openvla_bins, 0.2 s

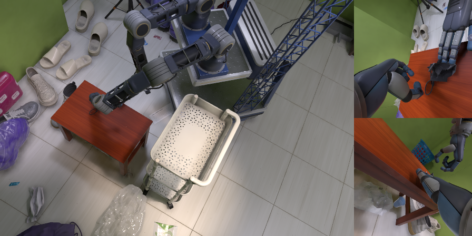R -313 -93 1675, -35 55 76, -71 38 -60, 24, tips 46 87 62, 22 121 81, 4 128 87, -15 119 85. L -424 -71 1536, -31 45 84, 41 86 -31, 10, tips 14 -23 91, 14 -56 91, 5 -36 62, -8 -34 55. Camera 1842, 16 -40 -90

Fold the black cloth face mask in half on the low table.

130 124 119 128 128 128 56 128 128 128 128 128 128 128 128 128 128 128 128 128 128 128 128 128 128 34 128 128 128 128 128 128 128 128 128 128 128 128
